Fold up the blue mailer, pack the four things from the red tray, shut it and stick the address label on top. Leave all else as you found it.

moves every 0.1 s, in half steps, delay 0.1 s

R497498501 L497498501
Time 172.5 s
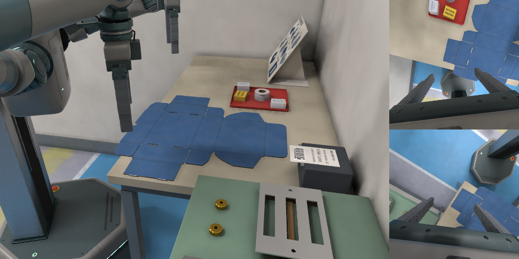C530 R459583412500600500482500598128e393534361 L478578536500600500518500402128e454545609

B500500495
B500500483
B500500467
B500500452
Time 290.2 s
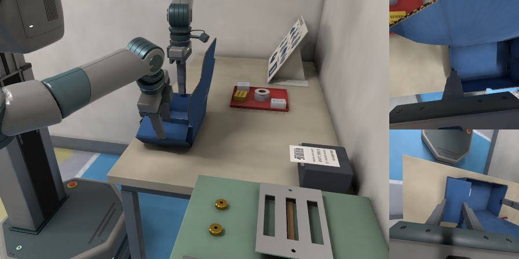C530 R475615452509589545519454587050e403562369 L486614515500600500479500402000e482526597

R509504521525502493500
R508502529
R508498538503500499500
R510500541497500501500
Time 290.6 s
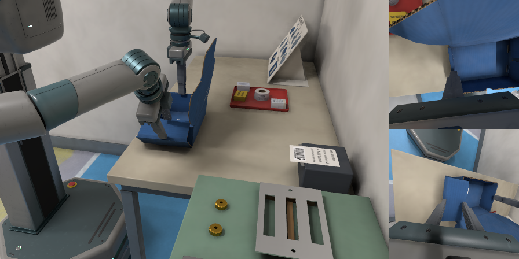C530 R476613454512584553519446582050e400564368 L486614515500600500479500402000e483526597

R511504543493498501500
R509510542490498503504
R510516541487498501500
R508522538484498502500
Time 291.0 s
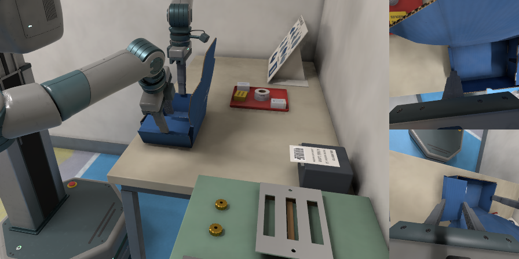C530 R477611458510588546520453586054e407563372 L486614515500600500479500402000e483526597

R506528533484498502497
R506534528481498503496
R504540521481498503500
R504544517481498503500
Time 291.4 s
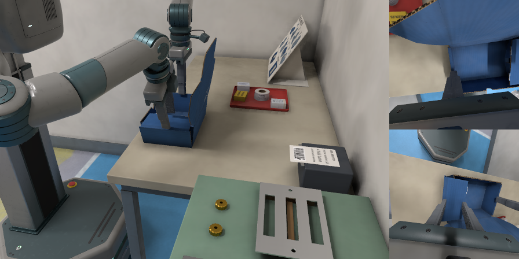C530 R478612461508594534522465591049e416561378 L486614515500600500479500402000e483526597

R503542514488498502500
R503540514496498500500
hold
hold
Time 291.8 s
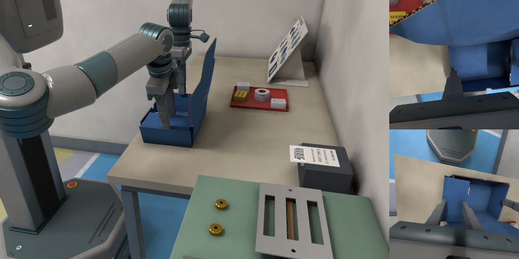C530 R478613462506596526522474594050e420560381 L486614515500600500479500402000e483526597

hold
hold
hold
hold
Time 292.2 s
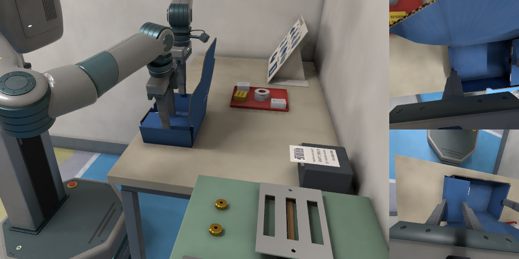C530 R478613462506597525522474594050e420560381 L486614515500600500479500402000e483526597

hold
R503518510
R501500507508498497505
R499486502510498497500
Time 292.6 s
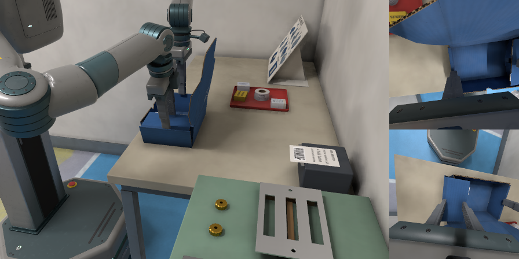C530 R478613462506596526522473594055e420560381 L486614515500600500479500402000e482526597

R498476495510498496503
R493468484515498495500
R491468475517500494507
R489474468519500495500
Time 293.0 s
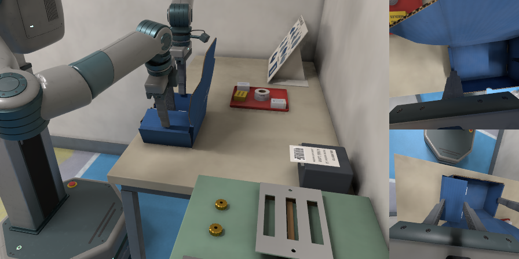C530 R478608459507594533521466592065e415559376 L486614515500600500479500402000e482526597

R490482466519500495512
R492492467519500495500
R492498467521500496513
R492506467523500496500
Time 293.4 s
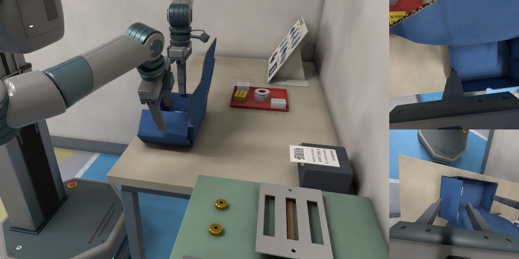C530 R476606453510589544520455587089e405559369 L486614515500600500479500402000e482526597

R491510468521500496500
R494508478515500495500
hold
R499500497
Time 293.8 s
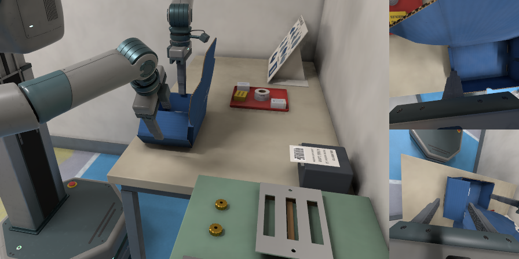C530 R475607449512584553518445582090e397560365 L486614515500600500479500402000e482526597

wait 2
R499500502
hold
R500502504
hold
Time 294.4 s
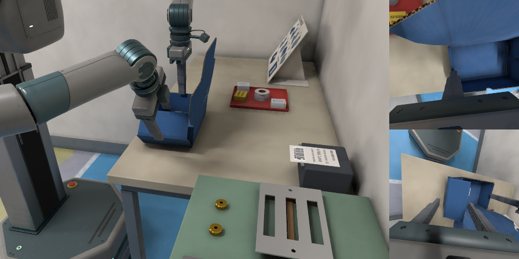C530 R475608449512584553518445582090e397560365 L486614515500600500479500402000e483526597

hold
hold
R498510495511500500490
R498522488520500497480
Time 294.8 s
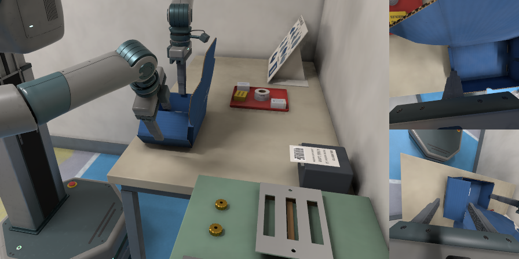C530 R475608449512583554518444581080e397561365 L486614515500600500479500402000e482526597

R500530485526500493500
R499528491527500492494
R503522503525500493500
R505518515521500496494
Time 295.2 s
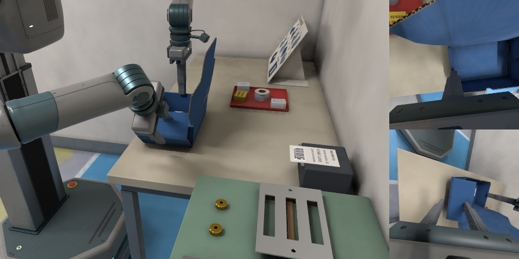C530 R475613447515573567516431571064e389565364 L486614515500600500479500402000e482526597

R508514529519500497500
R510510539514500497500
R508506540505500498500
R509500536496500499496
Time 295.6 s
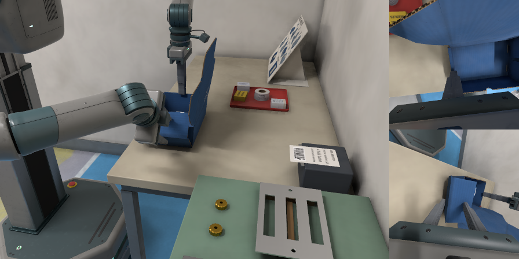C530 R477615452516566573514425564058e389570367 L486614515500600500479500402000e482526597

R505494530488500502500
R505490526486500503500
R501492518488500504500
R501494509
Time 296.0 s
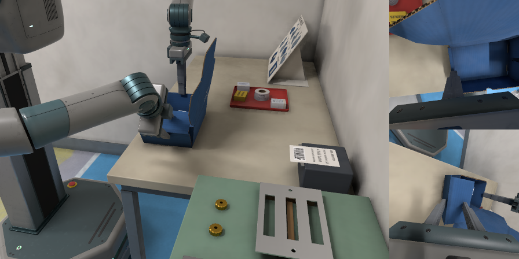C530 R478614457515571569515430569054e394569368 L486614515500600500479500402000e482526597

hold
hold
hold
hold
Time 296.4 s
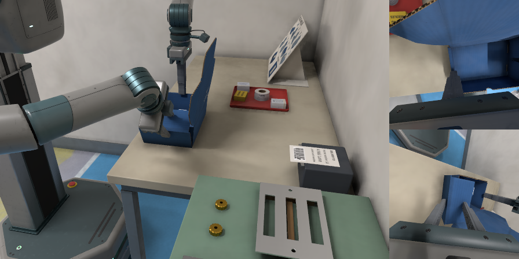C530 R478614457515572568516431570054e394569368 L486614515500600500479500402000e482526597

hold
R500498500
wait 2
R501496509490500503500
R503496519481500505500
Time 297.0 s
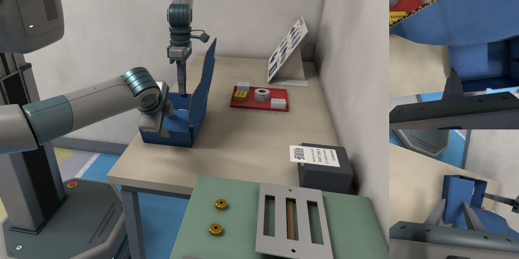C530 R478614457515572568516431570054e395568368 L486614515500600500479500402000e482526597

R505496526474500507500
R504498527472500506500
R505502526470500505500
R504504523469500507503
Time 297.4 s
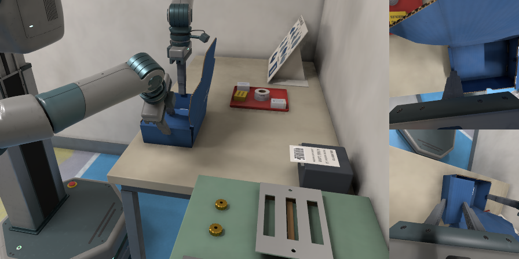C530 R478614461512582556518443580054e405566372 L486614515500600500479500402000e483526597

R504506517467500506500
R503510510469500507493
R501512507469500507500
R501516503469500507497
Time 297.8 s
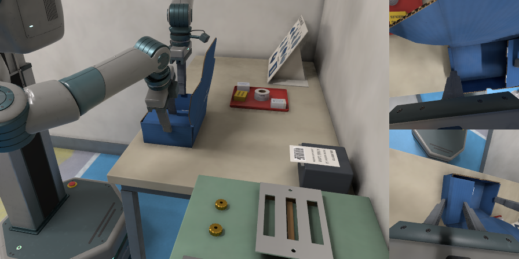C530 R479615463509592539520460589050e415563378 L486614515500600500479500402000e483526597

R499518502472500506500
R499520502474500507500
R497520501476500505500
R498520499474500505495
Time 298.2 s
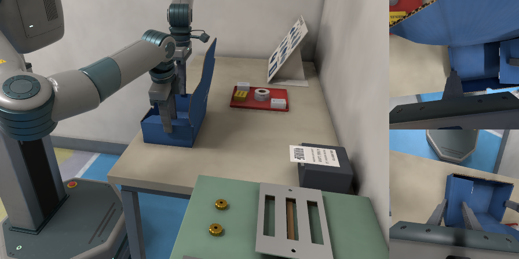C530 R479618463505597523521477595048e423561384 L486614515500600500479500402000e483526597

R498520499476500505500
R499522502476500505497
R498522499478500506500
R499522502481500505500
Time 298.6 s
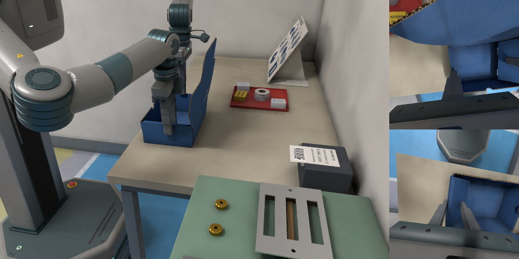C530 R479622463502600508522492597041e429560390 L486614515500600500479500402000e482526597

R499516502488500504500
hold
R499502502498500499500
hold
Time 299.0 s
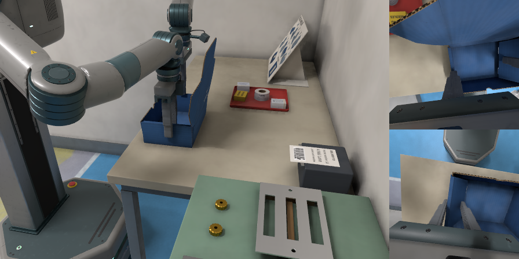C530 R479624463499600500522500598041e431560393 L486614515500600500479500402000e482526597

hold
R499510502
R499518502
R499524504
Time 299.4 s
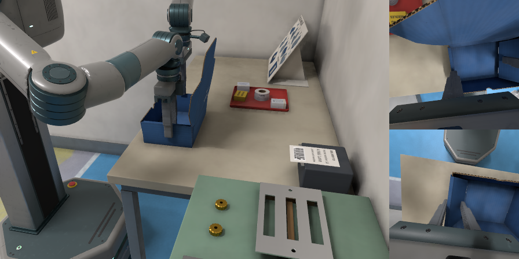C530 R479624463500600500522500598041e431561393 L486614515500600500479500402000e483526597

R499524504502500501496
R499520502
R497520501503500499493
R498518499
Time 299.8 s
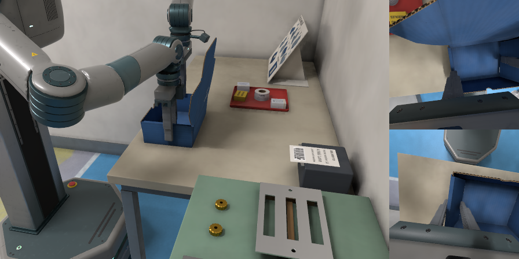C530 R479628462499600499522501598034e430562393 L487614515500600500479500402000e483526597

R498514499501500498492
R497510497
R498506495502500501492
R497504492
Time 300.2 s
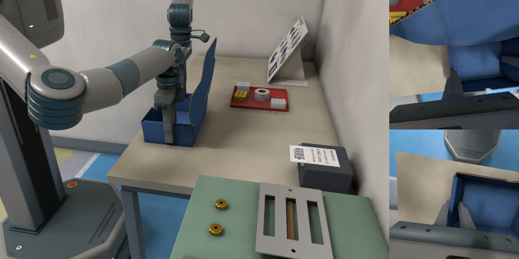C530 R479629461500600500522500598026e429563392 L487614515500600500479500402000e482526597

R497506490500500500490
R496506490497500501490
R496506488497500501490
R494508487497500501490
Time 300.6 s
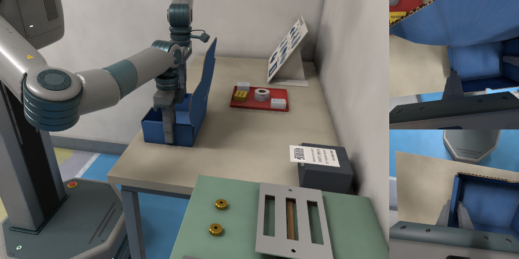C530 R479629461501600502521498598020e428563391 L487614515500600500479500402000e482526597

R494510487497500501490
R496510488495500502491
R496510490495500502492
R496510490495500502492
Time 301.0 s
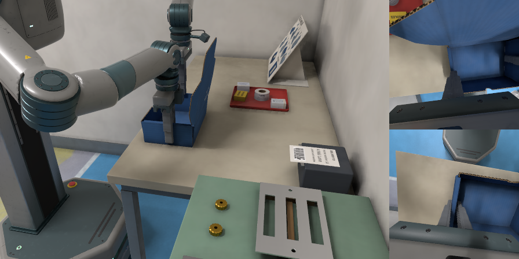C530 R478629460501600502521498598015e428562390 L487614515500600500479500402000e483526597

R497510492497500501493
R498510495497500501495
R497508497500500500495
R497508497500500500495
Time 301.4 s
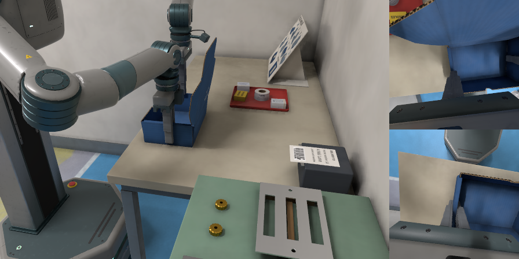C530 R478630459500600500521500598009e428562391 L487614515500600500479500402000e483526597

hold
L496506499
L496490500
L494474500498500499500
L489460491490494498500
L484456481481488494500
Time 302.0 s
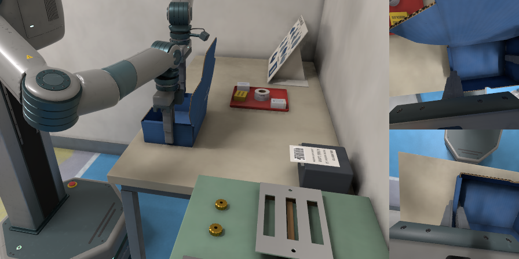C530 R478630459500600500521500598009e428562390 L486611515501600498480498402000e482524598

L478466469473484493500e490496535
L475476460468482494500
L474484453465482495500
L470488447463480496500
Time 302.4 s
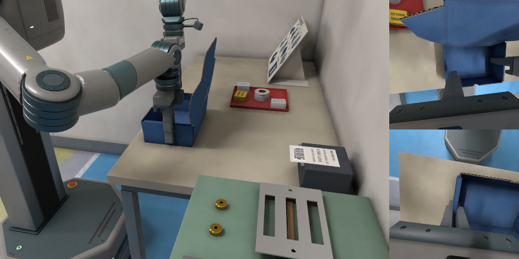C530 R478630459500600500521500598009e428563390 L482606509506598481490482402000e480525605

L465490443461480495500
L464490440459480494500
L464492434459480494500
L468494431458480496500
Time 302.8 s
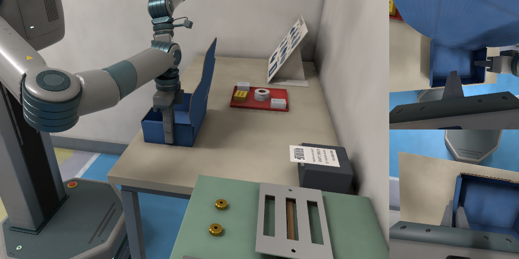C530 R478630459500600500521500598009e428563390 L476604498513591460501459409000e478533609

L469496427458480496500
L470498425460480499500
L473498418460482499500e479590483
L475502412459484501500
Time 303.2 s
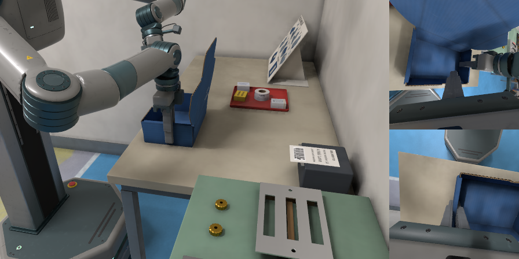C530 R478630459500600500521500598009e428563390 L472604485520578441511439422000e475548607

L477502409457484500500
L479506414459484501500
L481510423467488502500
L484514438476492501500e474574468
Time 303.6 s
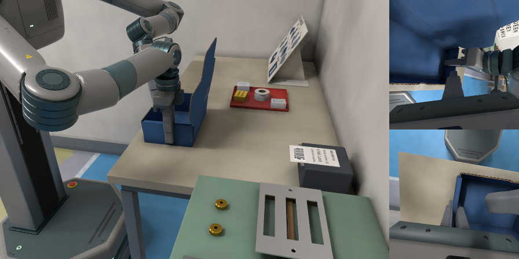C530 R478630459500600500521500598009e428562391 L468605470525563426518422440000e469566602

L489520448485496500500
L492522460490498498500
L495516474
L498508488498498499500
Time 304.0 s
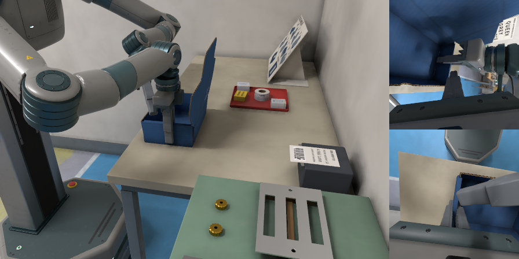C530 R478630459500600500521500598009e428563390 L467609462527557423518418446000e466574597

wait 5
L498500499
hold
hold
R498508499500502500508 L500506500
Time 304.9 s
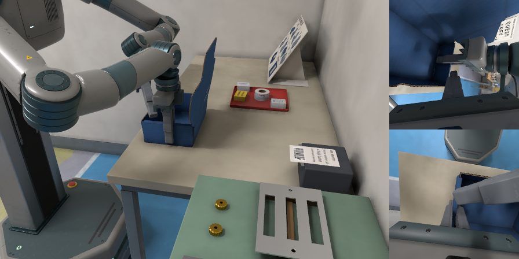C530 R478630459500600500521500598009e428563390 L467609461527557423519418446000e466575596

L499512502
R498506499500500500508 L499516502
R497504501 L499516502
L499514502
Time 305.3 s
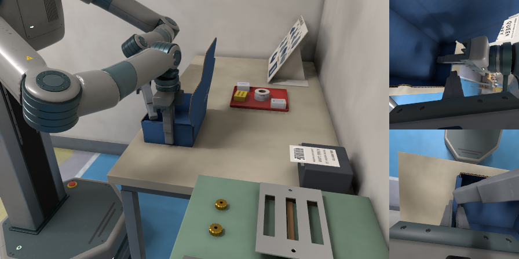C530 R478630459500600500521500598010e428563391 L467611462527557423519418446000e465577597

L497512501
L497514501
L497518501
hold
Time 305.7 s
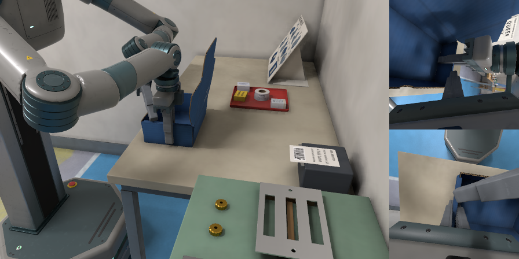C530 R478630459500600500521500598009e428563391 L467612462527556422518417447000e464578597

hold
hold
hold
hold
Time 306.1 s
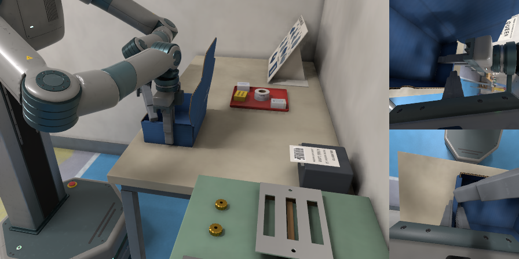C530 R478630459500600500521500598009e428563391 L467612462528556422518417447000e464578598

hold
hold
L497500501
L498486506
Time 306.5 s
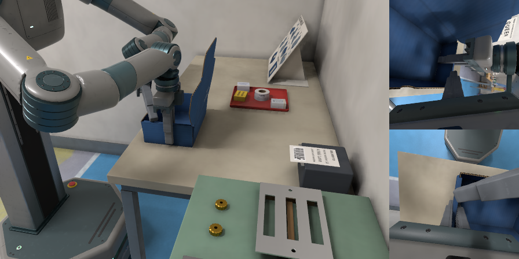C530 R478630459500600500521500598009e428563391 L467612462528556422518417447000e464578598

L498472514506502500500
L499462523506502500500
L499462539507502499500
L502468553512504498514e520442536
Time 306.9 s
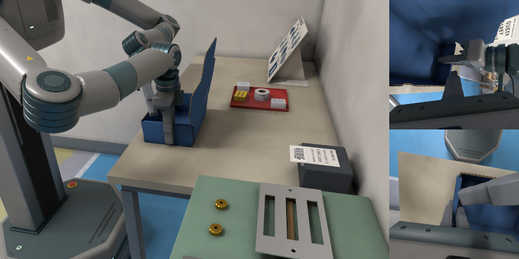C530 R478630459500600500521500598009e428563391 L467607465527559424518419444000e467573599

L507476563519506497507
L511484565526508495500
L512488567530510495496
L515490571535512495508e536404519
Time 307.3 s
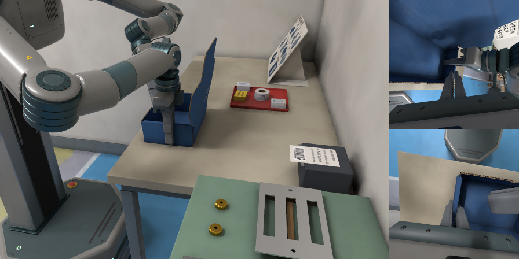C530 R478630459500600500521500598009e428563391 L469604477525568431514427433008e471560605

L518490572536512495500
L522494574537512493505
L523496576537512493500
L522500578537512493507
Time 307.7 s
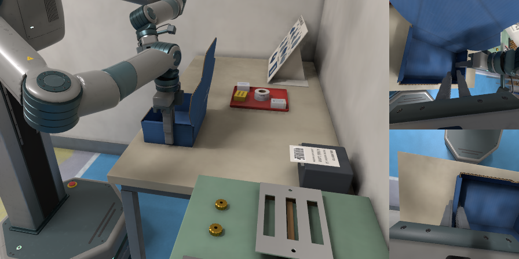C530 R478630459500600500521500598009e428563391 L472603489524580445505442418017e476545609

L524500579537510493500
L525500577537512493507e510432508
L528500576537512493500
L531500577539512494507
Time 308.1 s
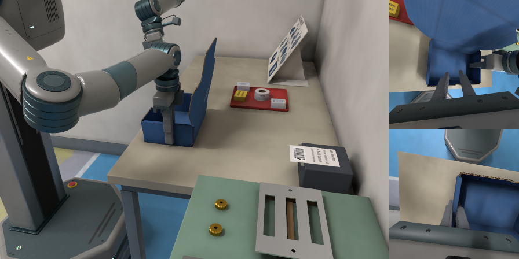C530 R478630459500600500521500598009e428563391 L477603503524589462497461408031e477533611

L532500580539510494500
L534498581537510493507
L534500581537512493500
L534502576535510495500e502460501
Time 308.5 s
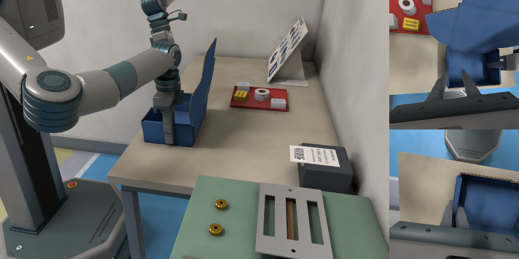C530 R478630459500600500521500598009e428563391 L483603517525595481490483402045e477525613

L522502552526508495500
hold
L501498507
hold
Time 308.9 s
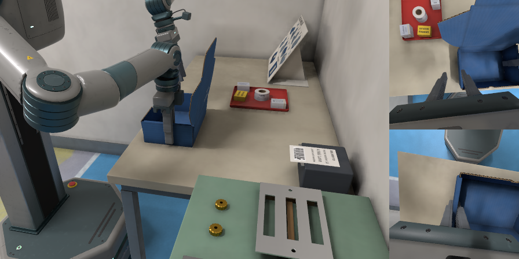C530 R478630459500600500521500598009e428563391 L486603524527596491486495401045e478521612

hold
R497500501500500500515
R497498501500500500523
R497496501
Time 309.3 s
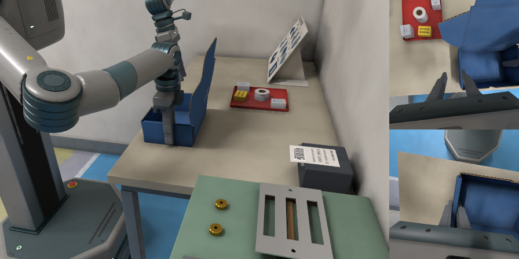C530 R478630460500600500521500598032e428563391 L486603524527596491486495401045e478521612

R498492499
hold
hold
hold
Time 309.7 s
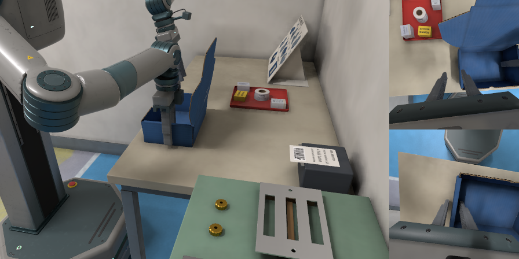C530 R478630459500600500521500598032e428562391 L486603524527596491486495401045e478521612

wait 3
R496498499
hold
hold
R498498499
hold
hold
R498470499 L509500525501500498505
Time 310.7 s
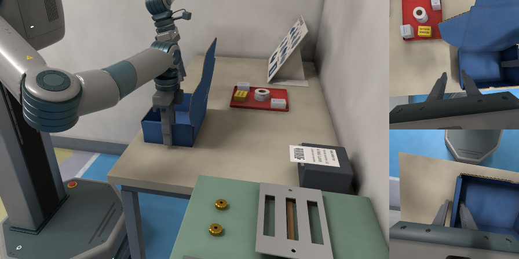C530 R478630459500600500521500598032e428562390 L486603524527596491486495401045e478521612

R498440499 L520500551503502497500
R498414499 L531498568503502497500
R494408500501502503500 L532496571504502495500
R493410497501506503500 L535496568502502494500
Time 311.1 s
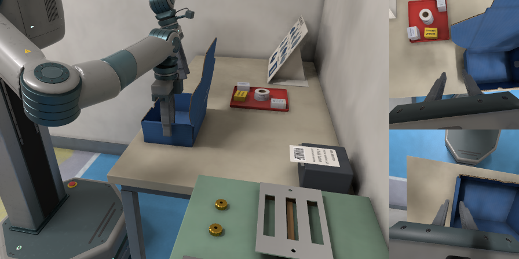C530 R478617459500600500522500598032e430556389 L491603534528596492485497401050e473520621

R490416492505512504500 L537496563502502494505
R485424479508522507500 L541498560504502495500
R480430464509530510500 L542500556504502495500
R479438455511536511500e476454453 L545502553
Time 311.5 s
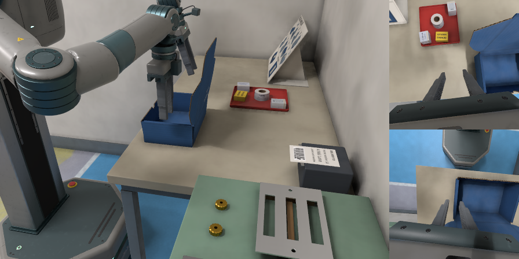C530 R476604456497600504533497594032e429550385 L498603545531595494483499401055e468520631

R479444455511536511500 L550502548501500496503e479494530
R484448459513540512500 L555502546
R489452463514540514503 L558504543
R496454466514542514500 L563506541501500498500
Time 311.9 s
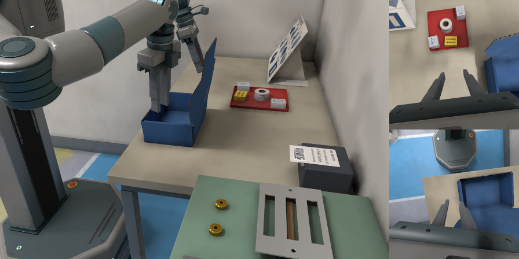C530 R473594449492599513554494584035e424544377 L508604553532595494483500401058e464519636

R502458468514542514496e478480474 L567506538499500497503
R506460468514544512500 L568508534
R508460469514544512500 L565510531
R511462468514544512500 L561510525501500498500
